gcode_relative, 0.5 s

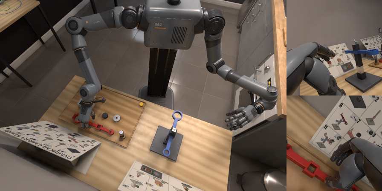R 533 -436 83, 0 0 -100, 96 -28 0, 39, tips 17 19 124, 26 74 125, 6 74 125, -13 40 67. L 494 353 209, 15 -73 -67, -68 41 -61, 96, tips 17 13 122, 29 -106 123, 6 -107 125, -18 -107 121. Base. Camera 842 -93 976, -51 -3 -86, -8 100 1

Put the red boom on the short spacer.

T1 G91 G1 X-1.4 Y-2.4 Z-11.3 A0.2 B0.2 C-0.6 S38.9
